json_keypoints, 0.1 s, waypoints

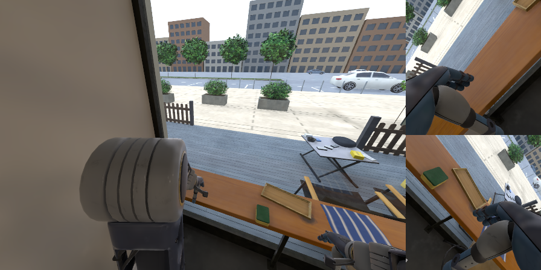R 494 -261 209, 0 0 -100, 100 0 0, 81, tips 13 -10 103, 18 89 104, 3 90 105, -11 90 102. L 568 219 210, 0 0 -100, -100 0 0, 81, tips 13 10 103, 18 -89 104, 3 -89 105, -11 -90 102. Head 21 26. Camera 147 33 743, 84 32 -44, 36 -93 0
{"right": {"points": [494.2, -261.2, 328.5, 443.8, -261.2, 208.6, 544.4, -261.2, 208.5], "thumb": [12.5, -10.3, 103.3], "index": [17.8, 89.0, 104.3], "middle": [3.3, 89.6, 105.3], "ring": [-10.6, 89.9, 102.2]}, "left": {"points": [568.0, 218.7, 330.2, 517.6, 218.7, 210.2, 618.2, 218.7, 210.1], "thumb": [12.6, 10.3, 103.3], "index": [17.8, -89.0, 104.3], "middle": [3.4, -89.5, 105.3], "ring": [-10.6, -90.1, 102.1]}, "head": [0.367, 0.456]}

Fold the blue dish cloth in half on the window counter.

{"right": {"points": [502.5, -268.7, 323.5, 457.4, -268.8, 203.6, 547.4, -268.8, 203.5], "thumb": [12.5, 1.7, 104.3], "index": [17.8, 77.0, 105.3], "middle": [3.3, 77.6, 105.3], "ring": [-10.6, 77.9, 102.2]}, "left": {"points": [571.6, 209.4, 330.2, 526.2, 209.4, 210.2, 616.8, 209.4, 210.1], "thumb": [12.6, -0.7, 104.3], "index": [17.8, -77.0, 105.3], "middle": [3.4, -77.5, 105.3], "ring": [-10.6, -78.1, 102.1]}}
